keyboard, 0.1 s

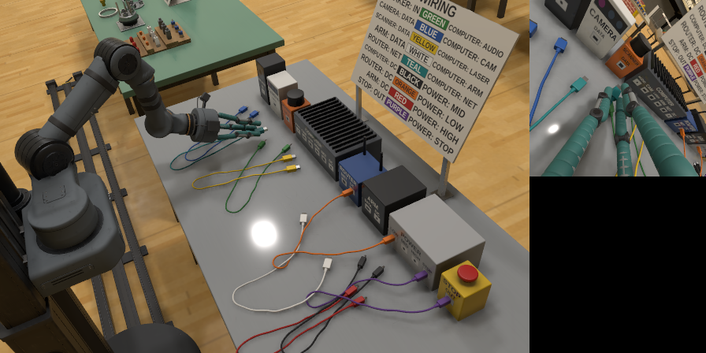R -142 904 1217, 84 42 33, 40 -91 15, 21. Base. Camera 963, -8 67 74, 99 12 0

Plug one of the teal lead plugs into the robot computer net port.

> d9 r6 s15 q1 x13
